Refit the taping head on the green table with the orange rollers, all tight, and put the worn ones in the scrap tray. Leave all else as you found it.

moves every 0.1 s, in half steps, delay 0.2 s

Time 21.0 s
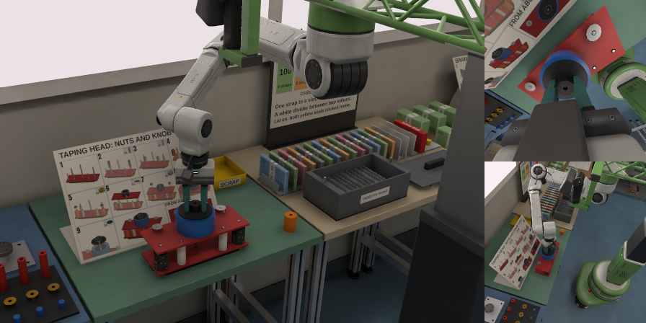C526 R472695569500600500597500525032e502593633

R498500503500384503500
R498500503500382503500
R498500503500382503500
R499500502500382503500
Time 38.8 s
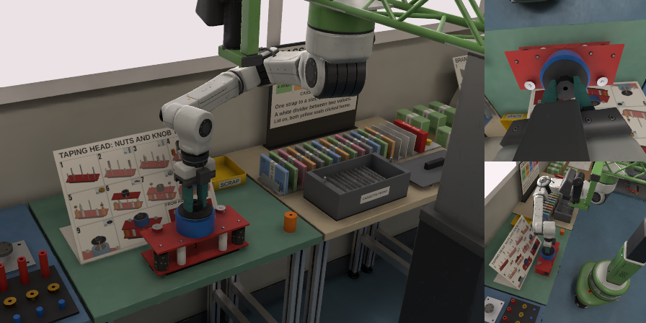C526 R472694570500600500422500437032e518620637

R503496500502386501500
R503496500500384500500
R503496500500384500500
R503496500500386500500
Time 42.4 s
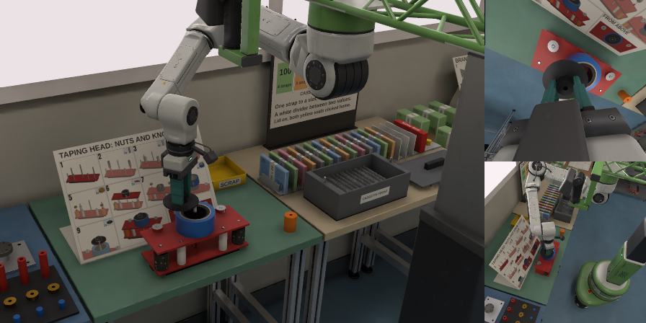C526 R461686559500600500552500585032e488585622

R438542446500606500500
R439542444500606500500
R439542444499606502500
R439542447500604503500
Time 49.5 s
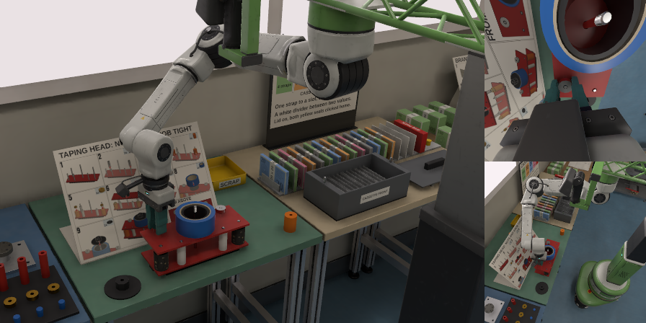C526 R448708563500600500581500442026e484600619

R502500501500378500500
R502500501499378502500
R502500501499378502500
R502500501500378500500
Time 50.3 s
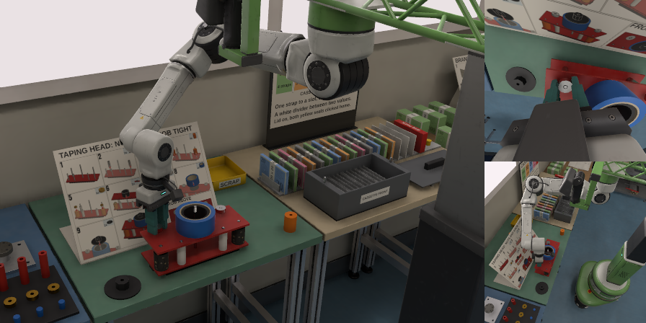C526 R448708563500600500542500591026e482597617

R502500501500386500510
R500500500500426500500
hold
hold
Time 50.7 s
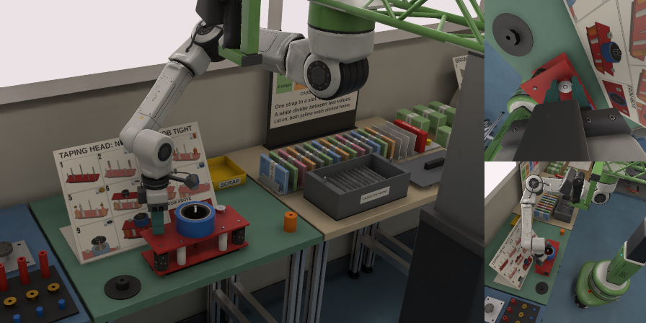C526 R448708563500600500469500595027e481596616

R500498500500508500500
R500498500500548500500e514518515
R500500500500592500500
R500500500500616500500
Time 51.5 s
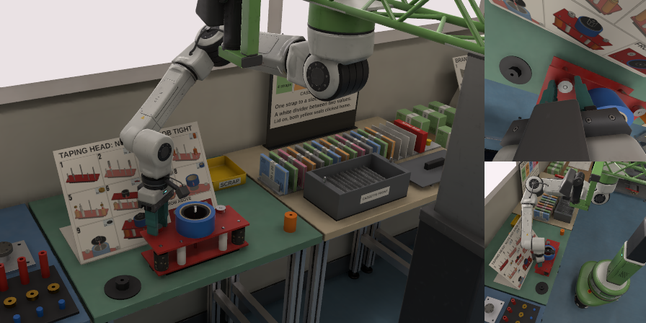C526 R448708563500600500561500579036e484600619

R500498500500620500500
R500498500500622500500e513522509
R500500500500622500500
R500500500500620500500
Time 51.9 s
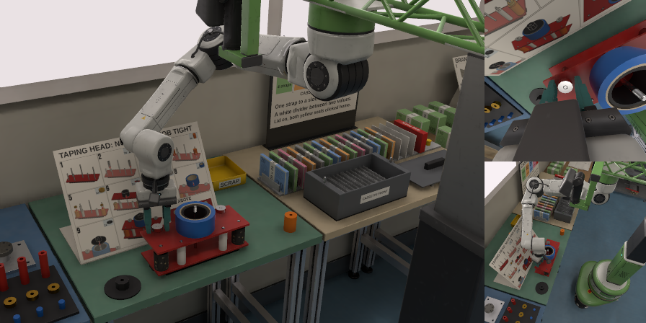C526 R448708563500600500600500504036e486603621

R500500500500620500500
R500500500500620500500
R500500500500622500500
R501500498500622500500
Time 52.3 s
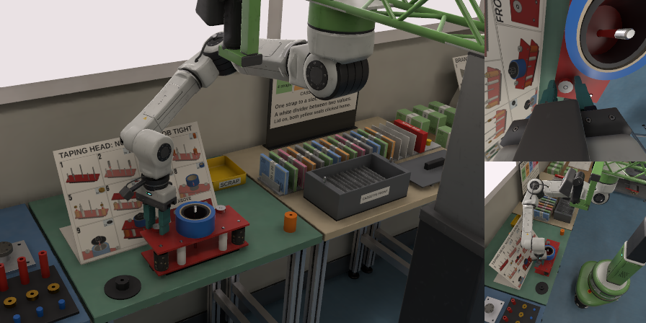C526 R448708563500600500568500427036e489608622

R501498498500620500500
R502498501500620500500
R500500500500620500500
R500500500500620500500
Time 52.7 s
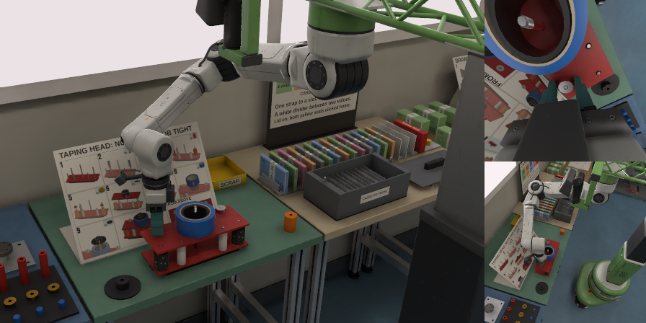C526 R448708563500600500487500401036e491612624

R501500498500622500500
R500500500500622500500
R500500500500620500500
R500500500500620500500
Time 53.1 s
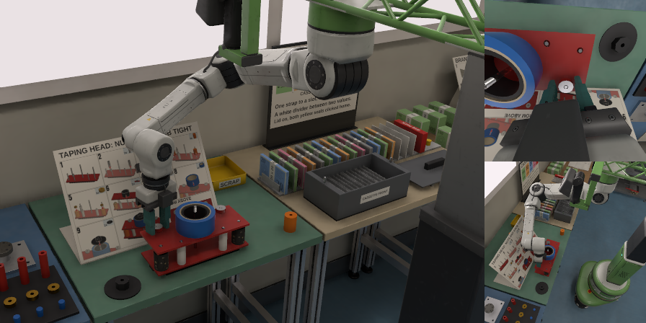C526 R448708563500600500416499446036e495619624

R501498498500612500464
R500498500500572500500
R500500500500528500500
hold
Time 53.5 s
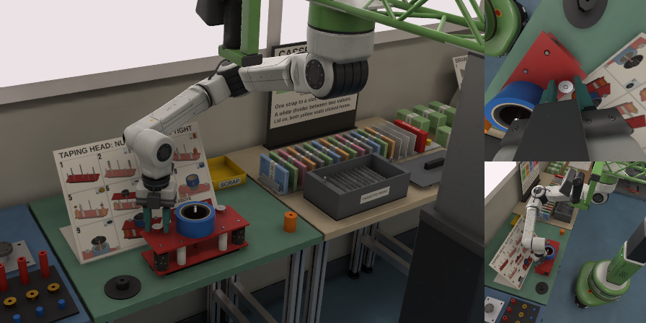C526 R448708563499600500401500517036e498625625

hold
hold
R500500500500492500500
R500500500500452500500
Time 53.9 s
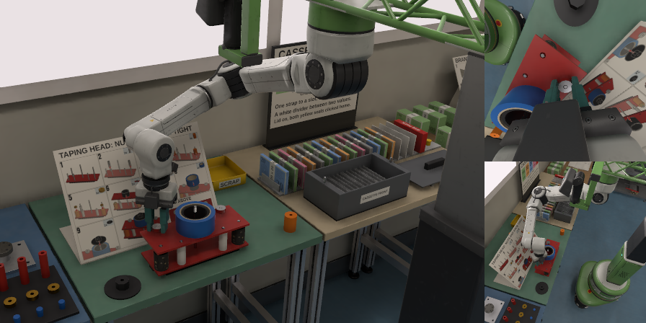C526 R448708563499600500402499519026e498625625

R500500500500408500500
R501500498500384500500
R501500498500380500500
R501500498502380501500
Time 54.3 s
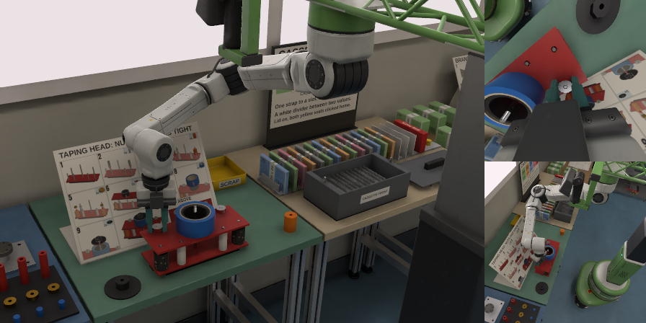C526 R448708563500600499406499465026e496620625

R503500500502378501500
R503500500502378501500
R503500500500380500500
R503500500500380500500
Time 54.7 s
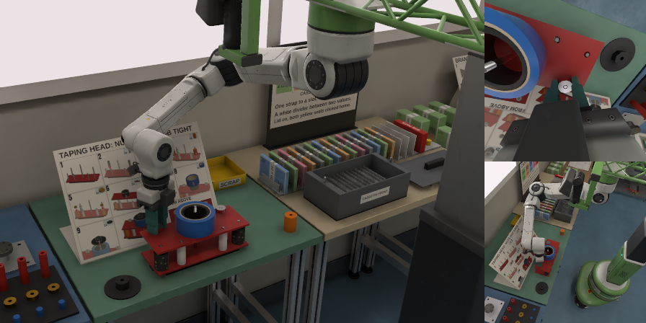C526 R448708563499600500467499406026e492614624

R503500500500378500500
R502500501502378501500
R502500501502380501500
R502500501502380501500
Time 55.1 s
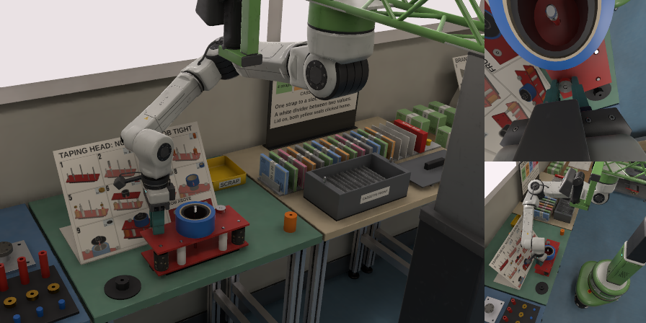C526 R448708563500600499551500414026e489609622

R502500501502378501500
R502500501502378501500
R502500501502380501500
R502500501502380501500
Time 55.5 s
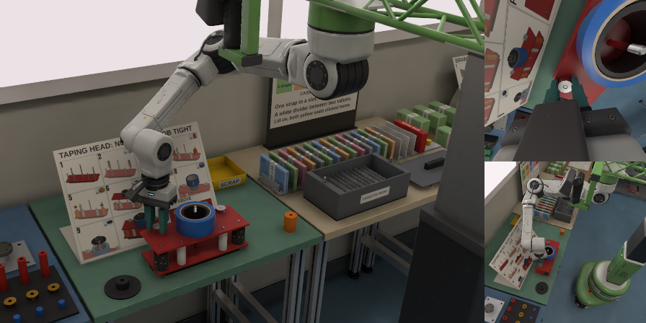C526 R448708563500600499599500484026e487604621

R502500501502378501500
R502500501502378501500
R502500501502380501500
R502500501500380500500
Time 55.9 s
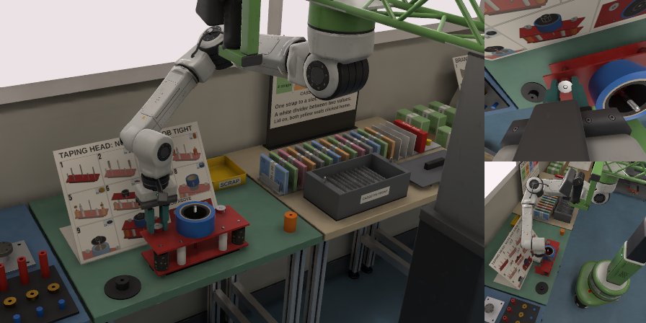C526 R448708563500600500576500565026e485601620

R502500501500378500500
R500500500500378500500
R500500500500388500510
R500500500500428500500
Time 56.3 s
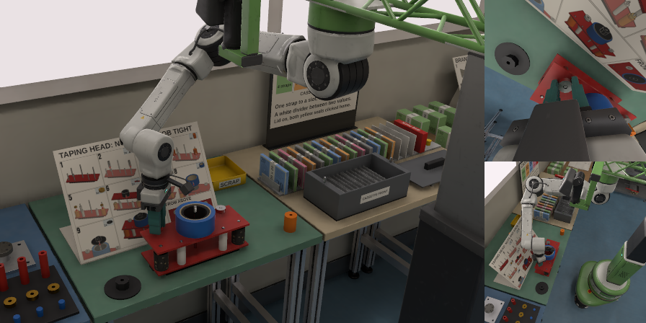C526 R448708563500600500499500600026e483599618

R500500500500472500500
hold
hold
hold
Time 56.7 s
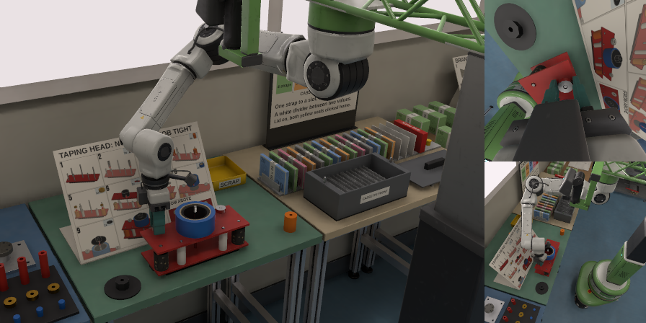C526 R448708563500600500467500594036e483598618

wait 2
R500498500500548500500
R500498500500596500500
R500498500500618500500
R500500500500620500500
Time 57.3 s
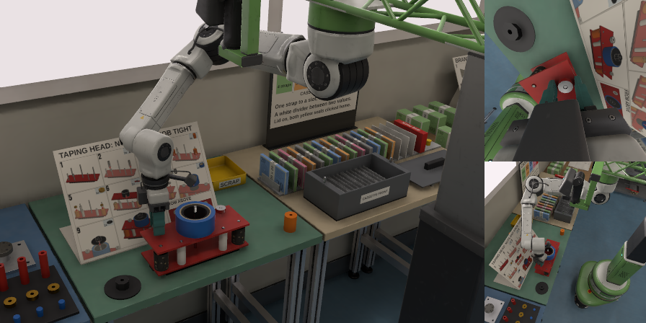C526 R448708563500600500489500599036e483599618

R500500500500620500500
R500500500500620500500
R501498498500622500500
R501498498500622500500
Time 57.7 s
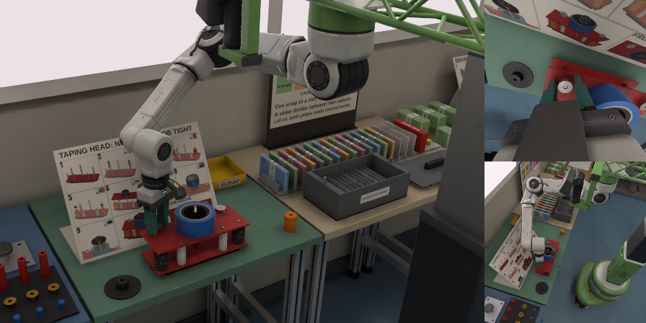C526 R448708563500600500569500573036e485601620

R500500500500620500500
R500500500500620500500
R500500500500620500500
R500500500500622500500
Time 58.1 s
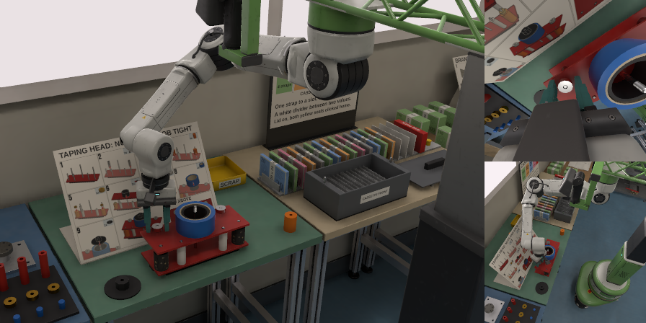C526 R448708563500600500600500494036e487604621

R500500500500622500500
R500498500500620500500
R501498498500620500500
R501500498500620500500
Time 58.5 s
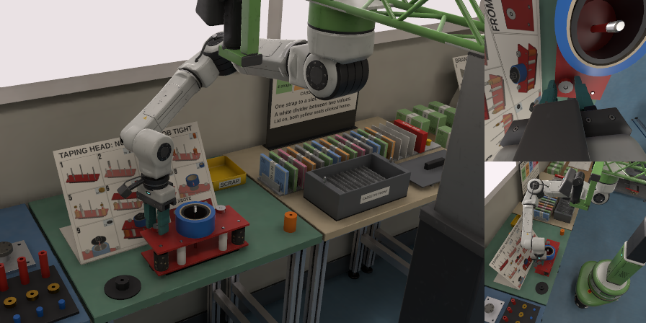C526 R448708563500600500559500419036e489608622

R500500500500620500500
R500500500500622500500
R500500500500622500500
R500500500500620500500
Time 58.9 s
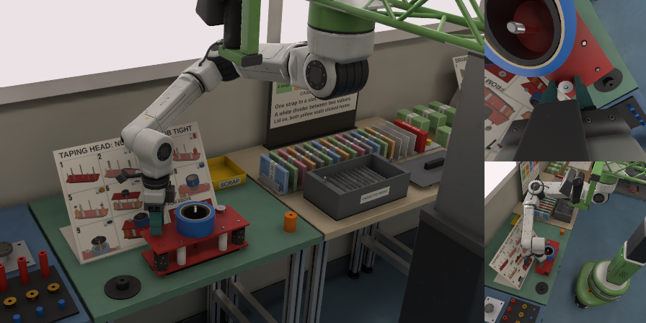C526 R448708563500600499477499403036e492613624

R500498500500620500500
R501498498500620500500
R500500500500622500500
R500500500500614500464
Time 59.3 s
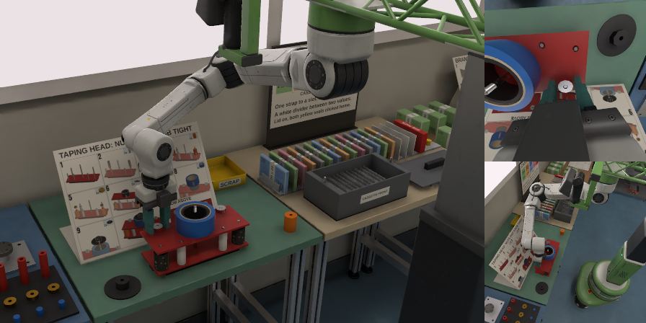C526 R448707563499600500411499455036e495619624

R500500500500572500500
R501500498500528500500
R500500500
hold
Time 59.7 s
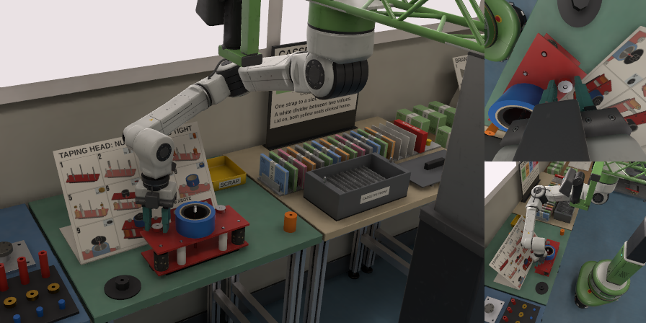C526 R448708563499600500402499518036e498624624

hold
hold
hold
R500498500500492500500
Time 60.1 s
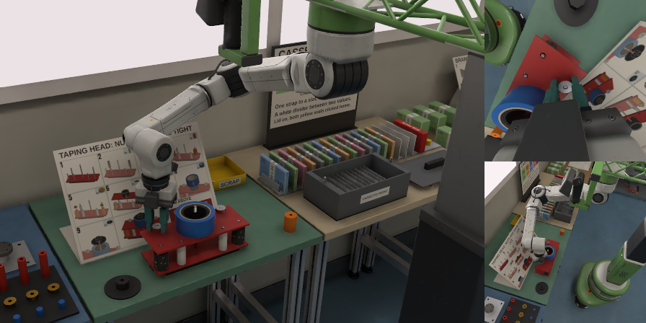C526 R448708563499600500402499519026e498624624

R500498500500452500500
R500498500500406500500
R500498500500384500500
R500498500500380500500
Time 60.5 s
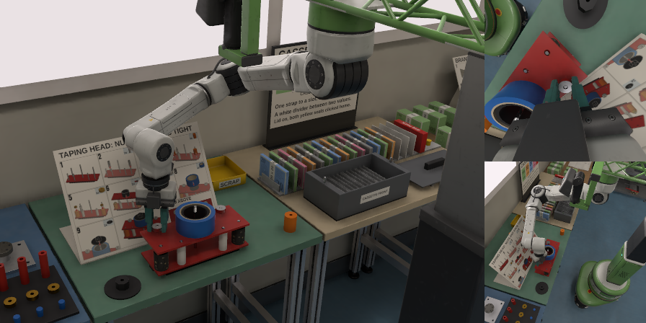C526 R448708563500600500401500486026e496621625

R500498500500380500500
R500498500502378501500
R500498500502378501500
R500498500502378501500
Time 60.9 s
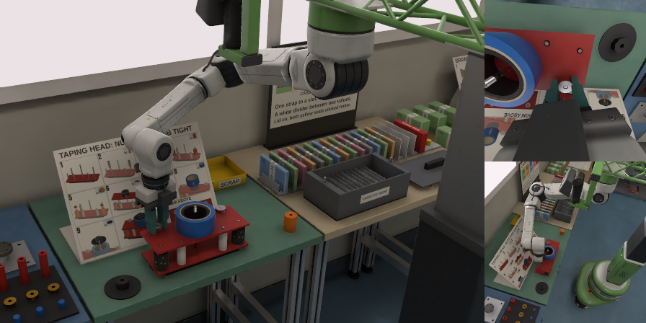C526 R448708563500600500447500415026e493615624

R500498500502380501500
R500498500502380501500
R500498500500380500500
R500498500500378500500
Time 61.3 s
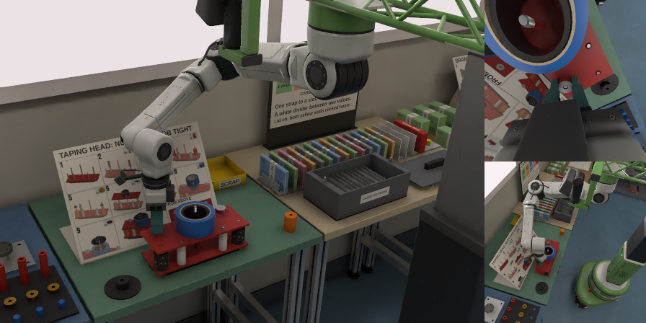C526 R448708563500600500531500405026e490609623

R500498500502378501500
R500498500502378501500
R500498500500380500500
R500498500500380500500
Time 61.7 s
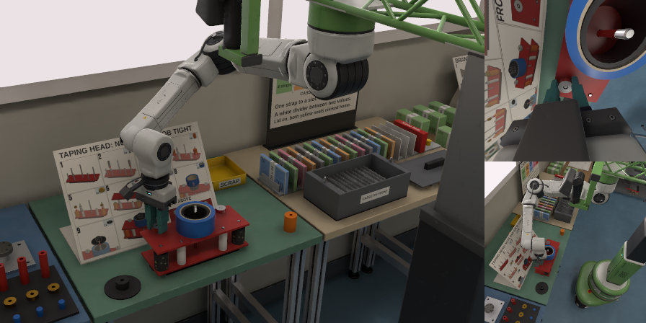C526 R448708563500600500593500463026e487605621

R500498500499378502500
R500498500499378502500
R500498500500380503500
R500498500500380503500
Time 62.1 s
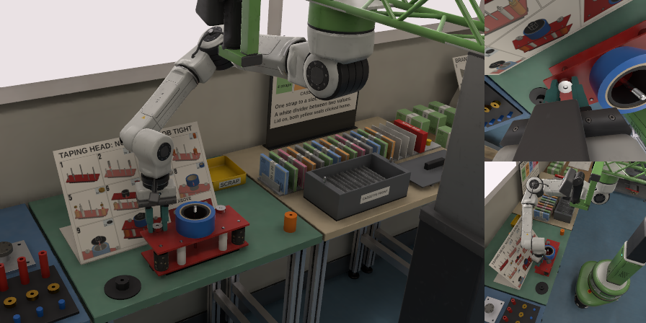C526 R448707563500600500588500547026e485602620

R500498500500378500500
R500498500500378500500
R500498500500380500500
R500498500500388500510
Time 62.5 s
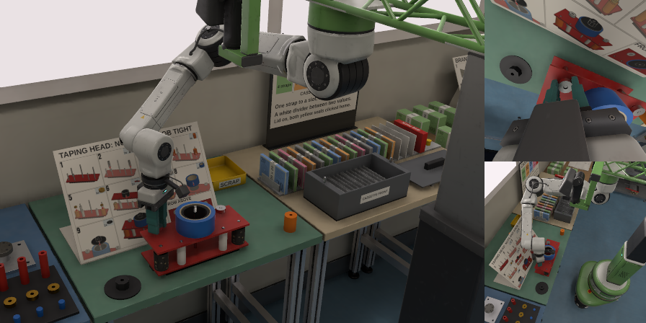C526 R448707563500600500520500598026e484599619

R500500500500428500500
R500500500500472500500
hold
R500500500500500500500
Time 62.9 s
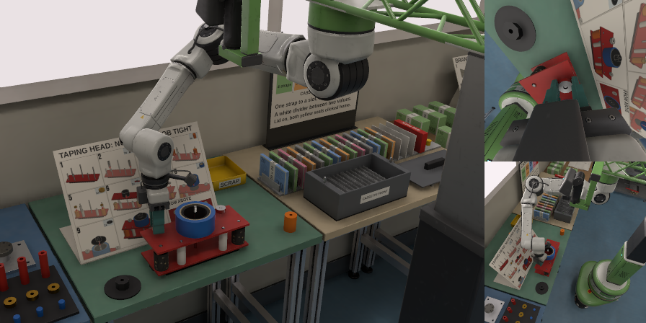C526 R448707563500600500467500595026e483598618

hold
R500498500500508500500
R500498500500548500500
R502500501500592500500
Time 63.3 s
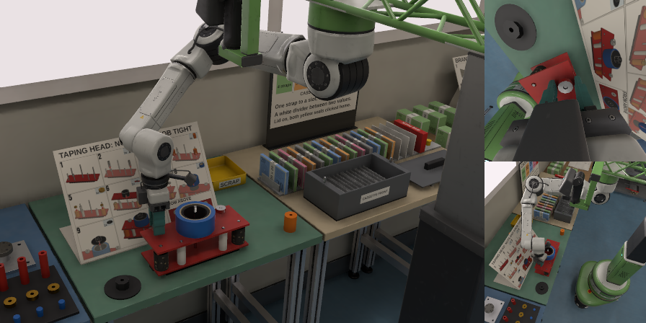C526 R448707563500600500469500595036e483598618

R501500498500616500500
R501498498500620500500
R500498500500620500500
R500500500500622500500
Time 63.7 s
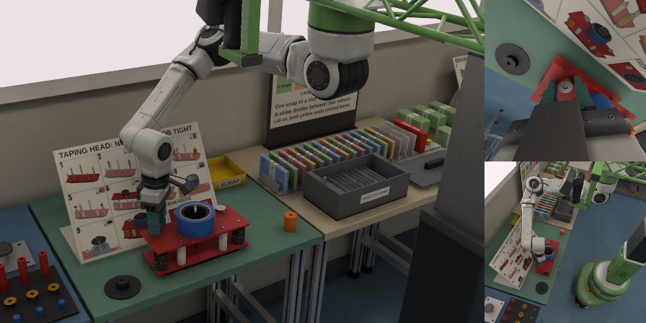C526 R448707563500600500542500591036e484600619

R500500500500622500500
R500500500500620500500
R500500500500620500500
R501500498500620500500
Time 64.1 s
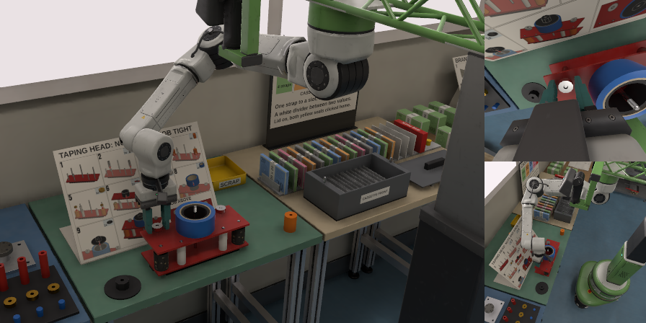C526 R448707563500600500596500526036e486602620

R500498500500622500500
R500498500500622500500
R500500500500620500500
R501500498500620500500
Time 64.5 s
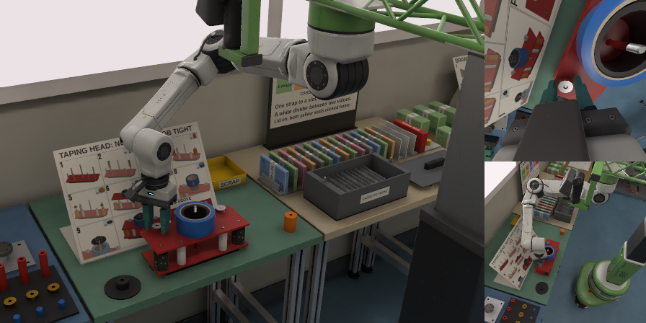C526 R448707563500600500582500443036e488606622

R500500500500620500500
R500500500500622500500
R502500501500622500500
R501498498500620500500
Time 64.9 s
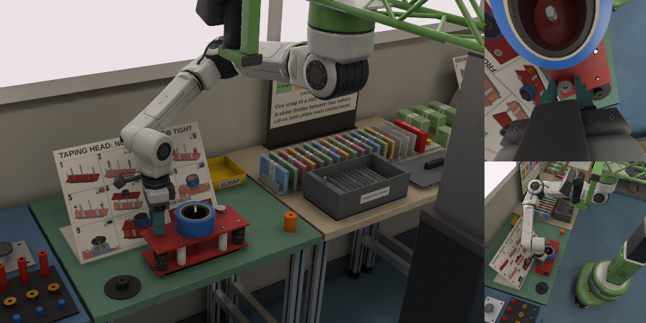C526 R448707563500600500509500400036e490610623

R500498500500620500500
R500500500500620500500
R502500501500620500500
R501500498500622500500e512524501
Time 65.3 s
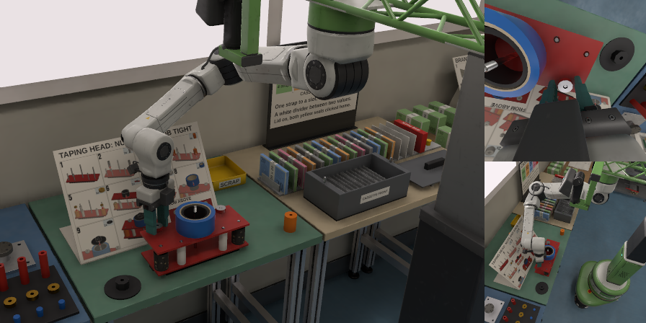C526 R448707563500600500430499429036e494616624

R500500500500622500500
R500500500500612500464
R500498500500572500500
R498498499500528500500
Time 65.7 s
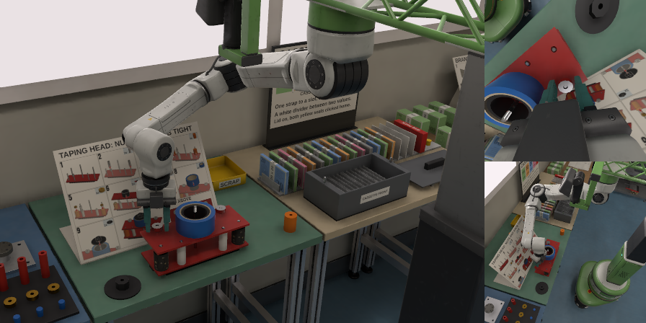C526 R448707563499600500400499506036e497621625

R500500500
hold
R500500500
R500500500500500500500
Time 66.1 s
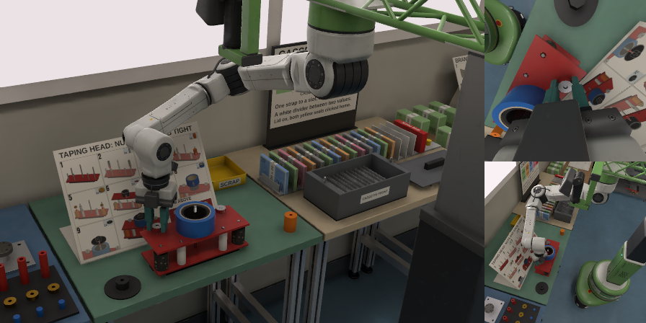C526 R448707563499600500402500519026e497622625

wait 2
R500500500500452500500
R500500500500404500500
R500500500500380500500
R500500500502380501500
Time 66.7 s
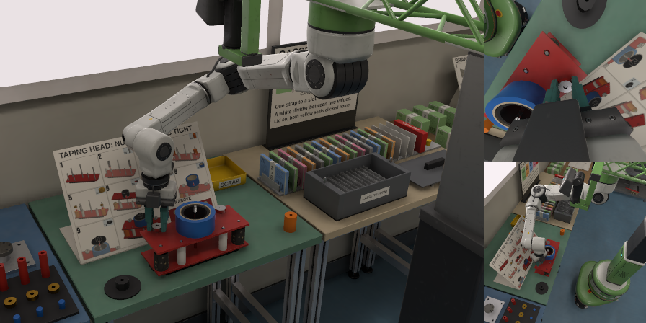C526 R448707563500600500401500486026e496620625

R500500500502380501500
R500500500500378500500
R500500500500378500500
R500500500502378501500
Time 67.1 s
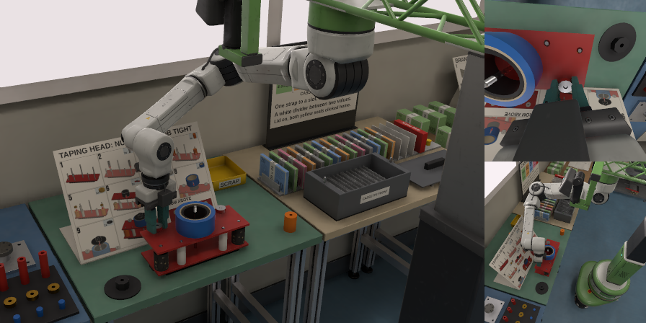C526 R448707563500600500447500415026e492613624

R500500500502380501500
R500500500500380500500
R500500500500378500500
R500500500502378501500
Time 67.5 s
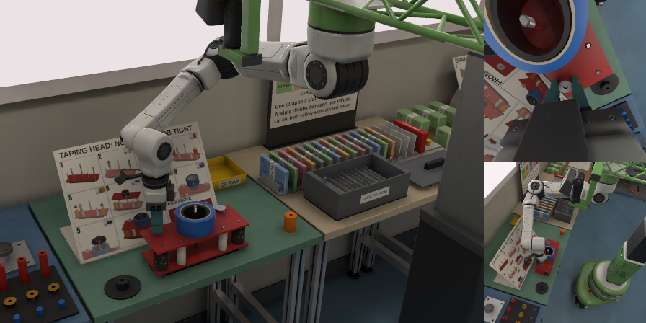C526 R448707563500600500531500405026e489608622

R500500500502380501500
R500500500500380500500
R500500500500378500500
R500500500499378502500
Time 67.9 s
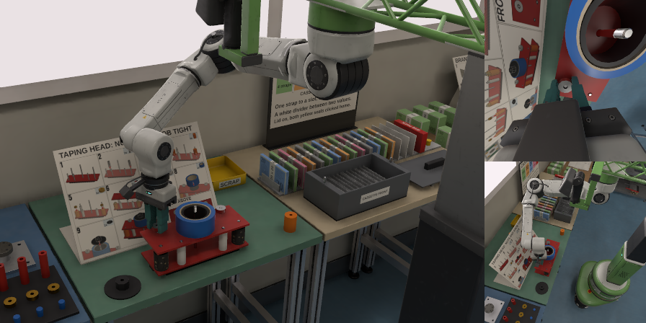C526 R448707563500600500593500463026e487604621

R500500500499380502500
R500500500500380500500
R500500500502378501500
R500500500499378502500
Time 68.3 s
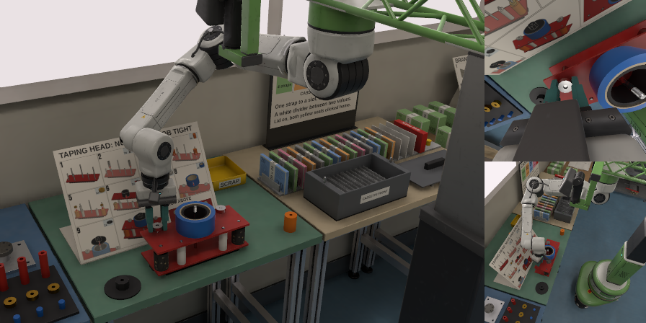C526 R448707563500600500588500547026e485601620

R500500500500380500500
R500500500500380500500
R500500500499378502500
R500500500499386502510
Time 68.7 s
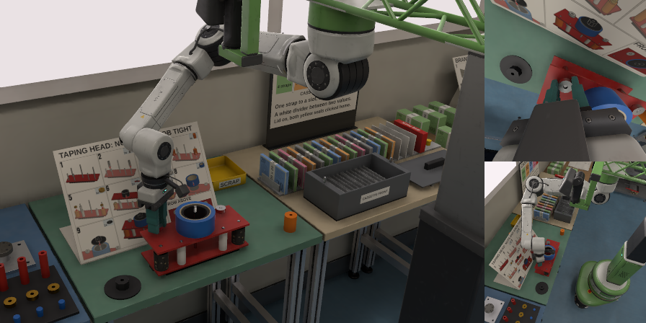C526 R448707563500600500521500598026e484599619

R500500500500428500500
R500500500500472500500
hold
hold
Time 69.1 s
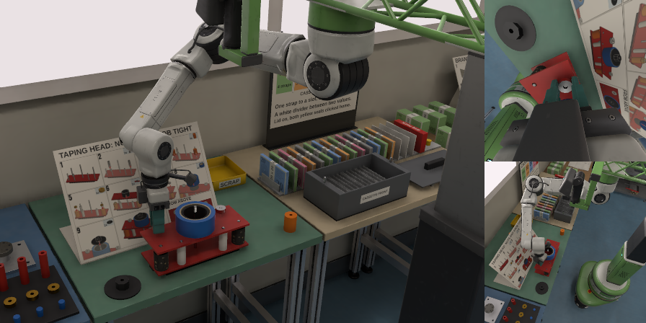C526 R448707563500600500467500594026e483597618

hold
hold
hold
R500500500500508500500
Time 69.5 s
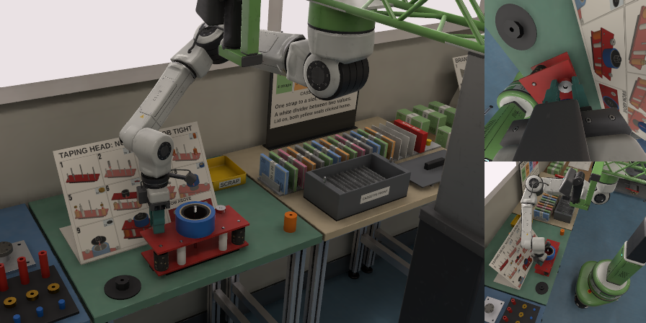C526 R448707563500600500467500594036e483598618

R500500500500548500500
R500498500500590500500
R500498500500614500500
R501498498500618500500
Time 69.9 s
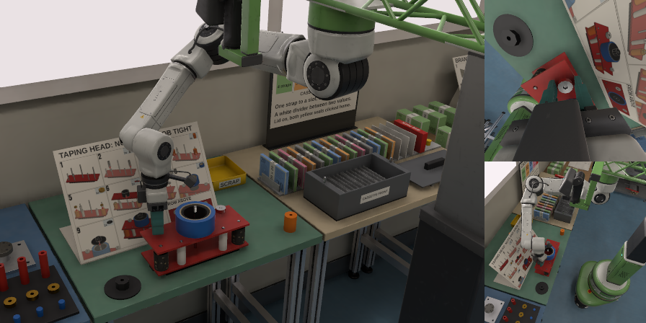C526 R448707563500600500499500600036e484598618

R501500498500618500500
R500500500500618500500
R500500500500618500500
R500500500500620500500
